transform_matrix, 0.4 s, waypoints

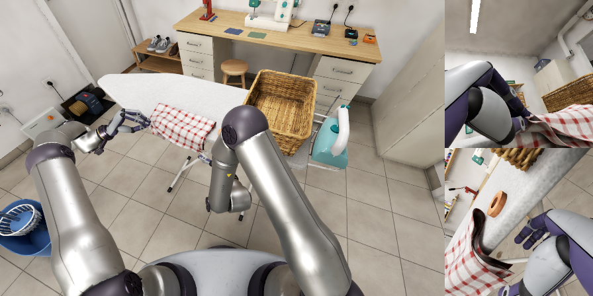R 485 51 825, 59 80 -13, 73 -59 -34, 73, tips 17 6 137, 27 96 138, 5 96 138, -16 97 134. L 582 308 904, 20 -92 -33, -36 25 -90, 0, tips 12 -40 135, 22 -49 136, 6 -53 138, -12 -52 134. Camera 45 0 1436, 61 0 -79, -1 -100 0
right matrix: 0.347 0.730 0.589 0.485 -0.102 -0.595 0.798 0.051 0.932 -0.337 -0.132 0.825; gripper: 0.073; thumb: 0.017 0.006 0.137; index: 0.027 0.096 0.138; middle: 0.005 0.096 0.138; ring: -0.016 0.097 0.134
left matrix: -0.911 -0.359 0.203 0.582 -0.302 0.246 -0.921 0.308 0.280 -0.900 -0.333 0.904; gripper: 0.000; thumb: 0.012 -0.040 0.135; index: 0.022 -0.049 0.136; middle: 0.006 -0.053 0.138; ring: -0.012 -0.052 0.134

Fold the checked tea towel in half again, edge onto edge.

right matrix: 0.340 0.736 0.586 0.496 -0.109 -0.588 0.802 0.071 0.934 -0.337 -0.120 0.826; index: 0.026 0.096 0.138; middle: 0.005 0.097 0.138
left matrix: -0.911 -0.359 0.203 0.581 -0.302 0.246 -0.921 0.307 0.281 -0.900 -0.333 0.902; thumb: 0.021 -0.074 0.118; index: 0.020 -0.029 0.125; middle: 0.005 -0.040 0.131; ring: -0.011 -0.052 0.134
